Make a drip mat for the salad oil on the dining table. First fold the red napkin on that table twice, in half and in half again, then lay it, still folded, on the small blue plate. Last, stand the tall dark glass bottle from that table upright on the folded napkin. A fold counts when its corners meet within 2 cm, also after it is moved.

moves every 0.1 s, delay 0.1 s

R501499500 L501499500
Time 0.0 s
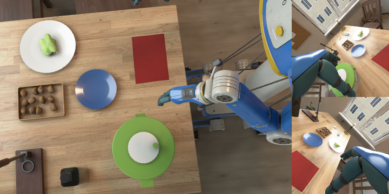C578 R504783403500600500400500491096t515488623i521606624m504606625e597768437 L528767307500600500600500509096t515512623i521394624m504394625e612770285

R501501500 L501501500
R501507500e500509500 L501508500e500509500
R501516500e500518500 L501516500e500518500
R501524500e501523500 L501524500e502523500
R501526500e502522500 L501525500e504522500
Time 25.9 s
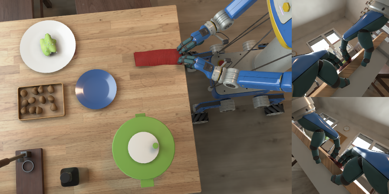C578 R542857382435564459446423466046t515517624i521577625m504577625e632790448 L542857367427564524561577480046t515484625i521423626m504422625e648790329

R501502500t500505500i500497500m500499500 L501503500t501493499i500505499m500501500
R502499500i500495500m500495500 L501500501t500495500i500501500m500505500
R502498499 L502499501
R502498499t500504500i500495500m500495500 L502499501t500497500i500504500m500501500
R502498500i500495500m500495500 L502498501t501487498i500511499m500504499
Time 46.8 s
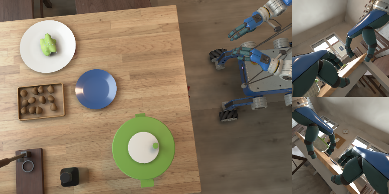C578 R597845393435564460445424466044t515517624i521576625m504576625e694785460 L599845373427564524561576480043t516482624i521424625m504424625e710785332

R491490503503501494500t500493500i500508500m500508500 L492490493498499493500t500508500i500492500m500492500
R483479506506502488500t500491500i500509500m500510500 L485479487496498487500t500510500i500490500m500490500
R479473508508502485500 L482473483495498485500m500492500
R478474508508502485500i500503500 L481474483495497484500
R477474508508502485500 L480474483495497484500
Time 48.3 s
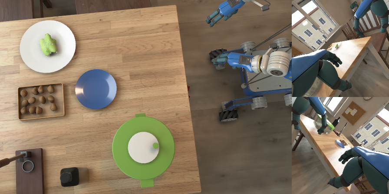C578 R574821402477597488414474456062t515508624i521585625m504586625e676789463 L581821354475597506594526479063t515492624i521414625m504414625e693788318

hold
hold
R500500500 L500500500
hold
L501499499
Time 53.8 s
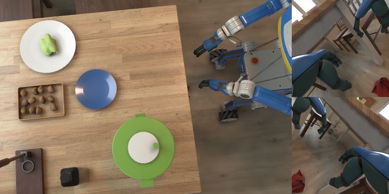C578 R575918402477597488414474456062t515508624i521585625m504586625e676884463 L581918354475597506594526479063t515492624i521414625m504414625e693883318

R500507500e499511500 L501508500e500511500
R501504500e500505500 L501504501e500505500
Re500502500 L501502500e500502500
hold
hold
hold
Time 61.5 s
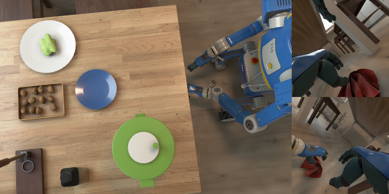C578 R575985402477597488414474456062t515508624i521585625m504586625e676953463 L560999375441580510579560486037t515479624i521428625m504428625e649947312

L487513512t500497500i500502500m500501500
L487513509t501491498i500506499m500504499
L488513506t499500500i500501500m500500501
L488514504t500494499i500505499m500502500
L490513503t499505502i500497501m500500501
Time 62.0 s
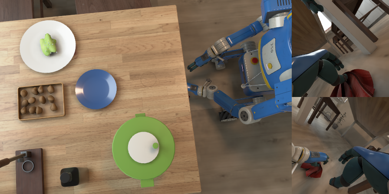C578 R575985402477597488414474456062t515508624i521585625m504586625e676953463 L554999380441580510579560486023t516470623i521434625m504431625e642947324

L492510502t500502501i500500501m500504500
L495506500t500499500i500501500m500501500
L498503499t500497500i500504500m500504500
Lt500496499i500502499m500501499
L501499499t501490498i500506499m500503499
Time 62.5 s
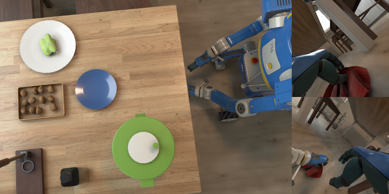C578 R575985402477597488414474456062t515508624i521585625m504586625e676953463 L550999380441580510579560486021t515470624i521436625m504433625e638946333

L501499498t500497500i500504500m500505500
Li500502501m500503501
L501499499t499500502i500502501m500504501
L501500499t499498501i500504500m500505500
L501500498t500496500i500505500m500505500
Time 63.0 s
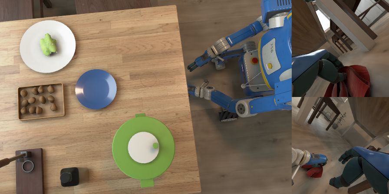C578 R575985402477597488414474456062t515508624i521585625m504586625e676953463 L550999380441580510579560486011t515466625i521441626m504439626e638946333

Lt500494500i500506500m500505500
Li500505500m500505500
Lt500495500i500506500m500506500
Lt500492499i500507498m500506499
L501497500t500494499i500508498m500507499
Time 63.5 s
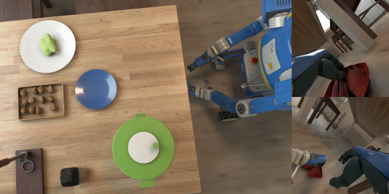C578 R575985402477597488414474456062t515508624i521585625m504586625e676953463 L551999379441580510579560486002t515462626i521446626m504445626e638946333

L502491499500500499500t500496498i500503499m500507499
L503484498500500497500t501486495i499509497m500505497
L505476497499500495500t502474491i498515494m501507496
L507470496499500493500t503463485i497520491m501510494
L510468494499500493500t503463484i497520490m501511494e512497463
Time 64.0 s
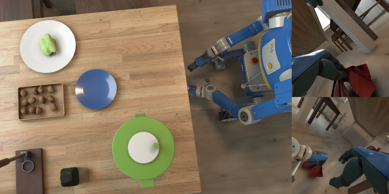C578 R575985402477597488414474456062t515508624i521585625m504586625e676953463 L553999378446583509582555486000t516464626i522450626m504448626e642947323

L513470492498500493500t503463484
L518472489498501492500
L522471485498500491500i497523489
L528470481498500490500e505483459
L532471479498500489500
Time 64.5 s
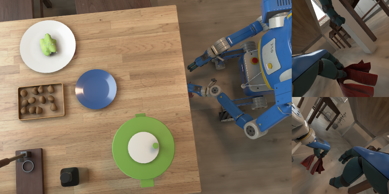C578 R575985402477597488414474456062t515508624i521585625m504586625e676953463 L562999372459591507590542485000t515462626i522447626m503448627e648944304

L535470475498500489500
L536471474498500489500
L524481483498501493500
L510492494499500497500
L501499500500500499500
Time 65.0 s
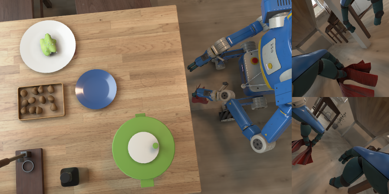C578 R575985402477597488414474456062t515508624i521585625m504586625e676953463 L578998362474596504595527483000t515462626i522447626m503448627e652933285

hold
hold
hold
L500498500
hold
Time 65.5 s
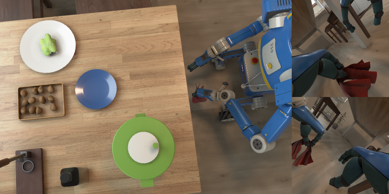C578 R575985402477597488414474456062t515508624i521585625m504586625e676953463 L578998362475597505595526483000t515462626i522447626m503448627e652933285

hold
hold
hold
hold
hold
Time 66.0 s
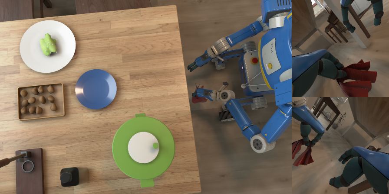C578 R575985402477597488414474456062t515508624i521585625m504586625e676953463 L578998362475597505595526483000t515462626i522447626m503448627e652933285

hold
hold
hold
hold
hold
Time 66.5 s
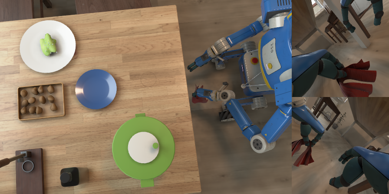C578 R575985402477597488414474456062t515508624i521585625m504586625e676953463 L578998362475597505595526483000t515462626i522447626m503448627e652933285

hold
hold
hold
hold
hold
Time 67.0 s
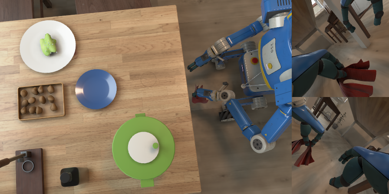C578 R575985402477597488414474456062t515508624i521585625m504586625e676953463 L578998362475597505595526483000t515462626i522447626m503448627e652933285

hold
hold
hold
hold
hold
